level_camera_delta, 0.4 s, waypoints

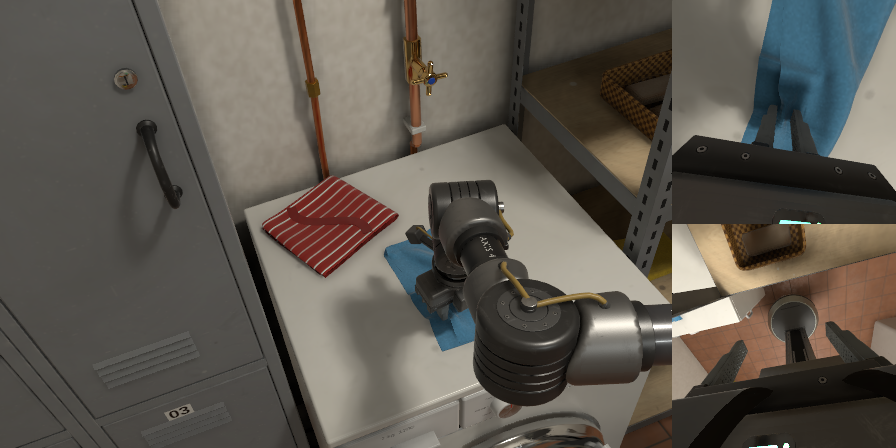R 629 548 784, 0 100 0, 94 0 33, 110. L 77 903 669, -3 98 18, 90 -5 42, 20. Camera 918, -9 71 70, 99 13 0

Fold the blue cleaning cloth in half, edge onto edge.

R499500500 L491501496499500502516
